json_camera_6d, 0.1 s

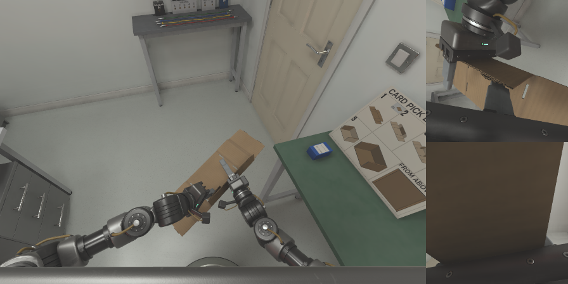R 46 99 791, -46 -72 53, -18 -50 -84, 73. L -6 187 727, 59 -4 81, -46 81 37, 0. Base. Head 0 53. Camera 1619, 0 -60 -80
{"right": {"position": [0.046, 0.099, 0.791], "rotation": [-0.869, 0.485, -0.099, -0.185, -0.503, -0.845], "gripper": 0.073}, "left": {"position": [-0.006, 0.187, 0.727], "rotation": [0.667, 0.586, -0.459, -0.457, 0.809, 0.369], "gripper": 0.000}, "base": [0.000, 0.000, 0.000], "head": [-0.001, 0.931]}

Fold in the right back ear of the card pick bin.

{"right": {"position": [0.048, 0.096, 0.794], "rotation": [-0.870, 0.474, -0.139, -0.158, -0.534, -0.831], "gripper": 0.060}, "left": {"position": [-0.053, 0.196, 0.723], "rotation": [0.680, 0.571, -0.461, -0.422, 0.818, 0.391], "gripper": 0.000}, "base": [0.000, 0.000, 0.000], "head": [-0.001, 0.931]}
